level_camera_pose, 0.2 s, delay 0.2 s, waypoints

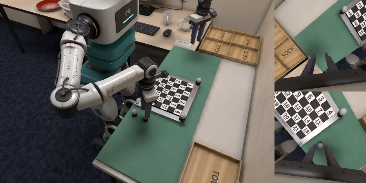R 35 714 559, 1 100 0, 31 0 -95, 40. L 349 641 1042, 0 100 0, -83 0 -55, 40. Base. Camera 788, 0 72 69, 100 1 0
R509679390501600500531500405040 L587660510500600500417500445040 B500500500

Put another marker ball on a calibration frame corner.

R509680390500600500532500405040
